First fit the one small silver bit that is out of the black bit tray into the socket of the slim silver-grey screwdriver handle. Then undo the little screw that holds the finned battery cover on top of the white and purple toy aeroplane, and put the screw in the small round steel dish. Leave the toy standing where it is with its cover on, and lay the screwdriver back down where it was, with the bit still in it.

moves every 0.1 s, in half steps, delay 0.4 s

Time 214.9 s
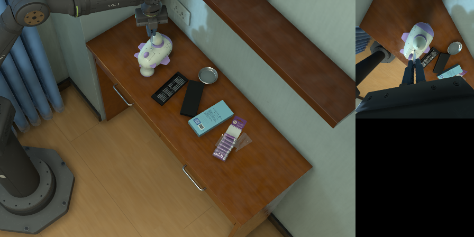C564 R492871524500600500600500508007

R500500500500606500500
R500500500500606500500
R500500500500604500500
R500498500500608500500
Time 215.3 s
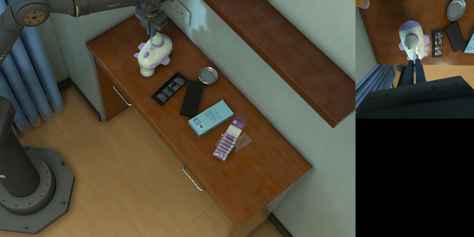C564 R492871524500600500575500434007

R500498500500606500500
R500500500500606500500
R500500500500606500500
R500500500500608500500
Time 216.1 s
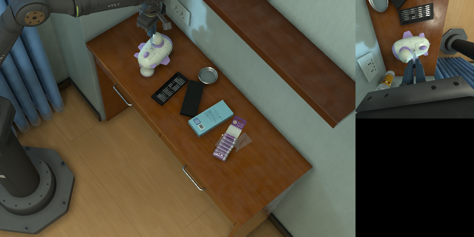C564 R492871524500600500432500426007

hold
R500500500500500500500
R500500500
hold
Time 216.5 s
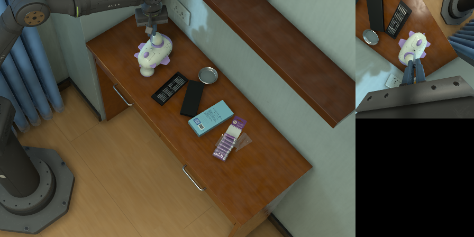C564 R492871524500600500401500483007

hold
hold
R502500501
hold
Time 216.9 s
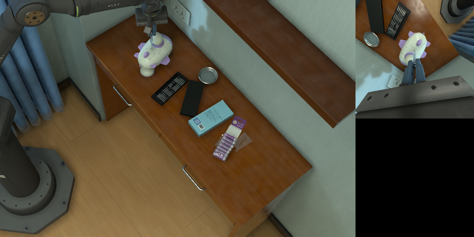C564 R492871524500600500401500485007

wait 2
R500502500
R500506500
R500508500
R500506500
R500504500500494500500
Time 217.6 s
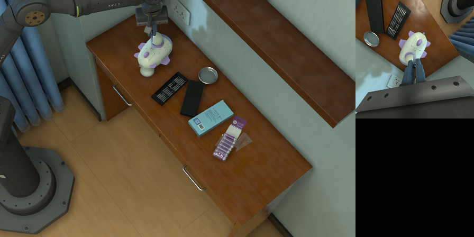C564 R492871524500600500401500485007

R500504500500480500500
R500504500500446500500
R500504500500412500500
R500504500500396500500
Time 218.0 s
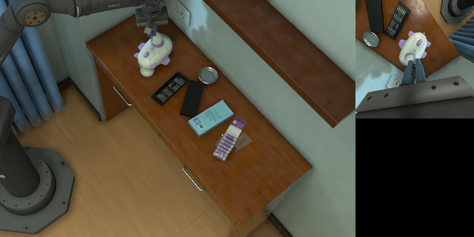C564 R492872524500600500401500485007

R500504500500392500500
R500504500500396500500
R500504500500394500500
R500504500500396500500
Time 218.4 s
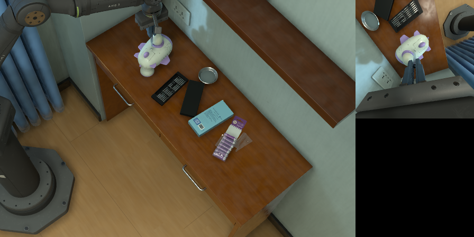C564 R492872524500600500419500442007

R500504500499396502500
R500504500499396502500
R498504499500394500500
R498504499500394500500
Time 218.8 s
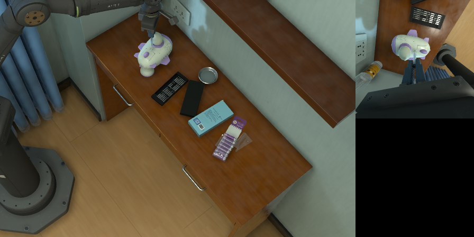C564 R492872524501600500485500401007

R500504500500396500500
R500504500499394502500
R500504500500394500500
R500504500500394500500
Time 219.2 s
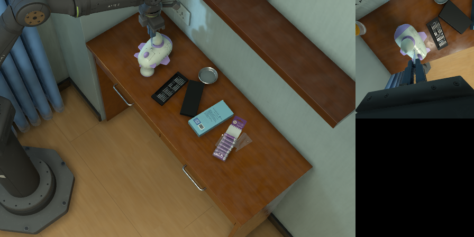C564 R492872524500600500558500419007

R500504500500396500500
R500504500500394500500
R500504500500394500500
R500504500500396500500
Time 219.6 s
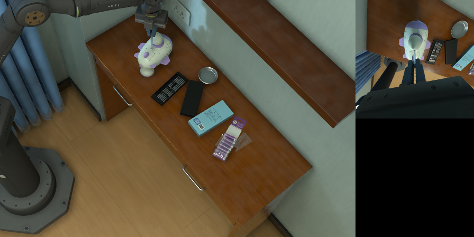C564 R492872524500600500599500484007

R500504500500394500500
R500504500500394500500
R500504500500394500500
R500504500500396500500
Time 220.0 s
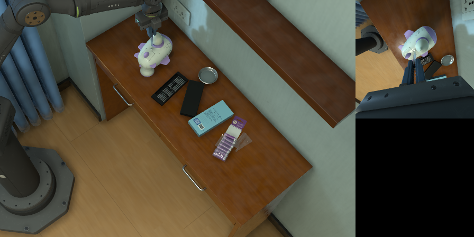C564 R492872524500600500581500559007

R500504500500402500500
R500504500500436500500
hold
hold
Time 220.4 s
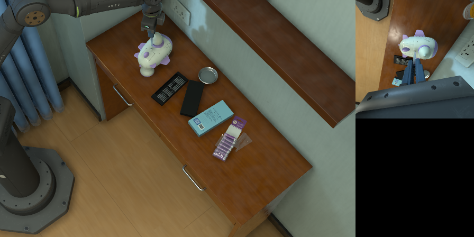C564 R492872524500600500516500599007

hold
R500498500
R500494500500508500500
R500492500500544500500
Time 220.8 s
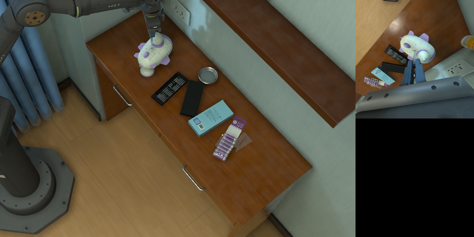C564 R492872524500600500478500598007

R500496500500584500500
R500498500500602500500
R500498500500608500500
R500498500500608500500
R502500501500608500500
R502500501498604499500
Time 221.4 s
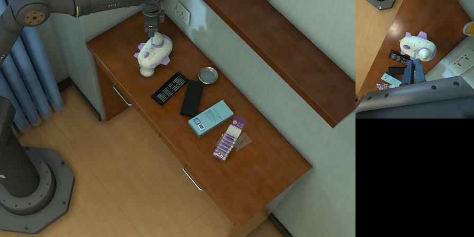C564 R492871524500600500509500600007

R500500500498606499500
R500500500500608500500
R500500500500606500500
R500500500500606500500
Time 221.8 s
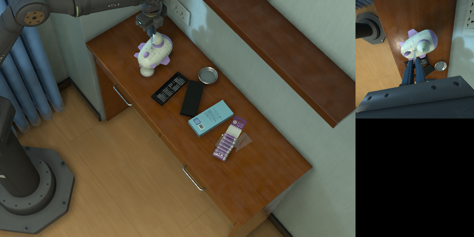C564 R492871524500600500578500562007

R500500500500606500500
R500500500500606500500
R500500500500606500500
R500500500500606500500
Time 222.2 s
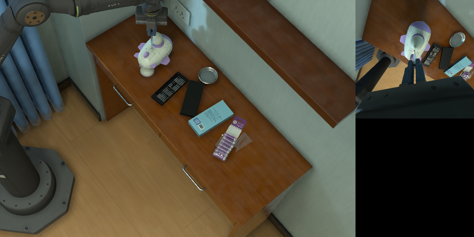C564 R492871524500600500599500487007

R500500500500608500500
R500500500500608500500
R500500500500606500500
R500500500500608500500
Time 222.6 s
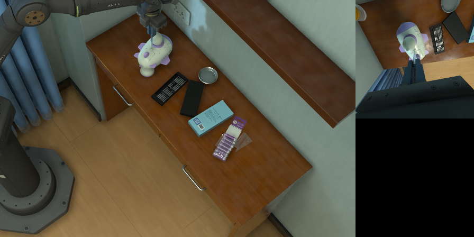C564 R492871524500600500561500421007

R500500500500604500500
R500500500500606500500
R500500500500608500500
R500500500500608500500
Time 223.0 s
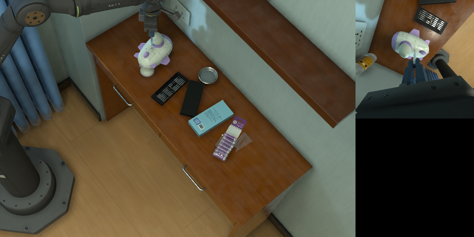C564 R492871524500600500485500401007

R500500500498600499500
R500500500498564499500
hold
hold
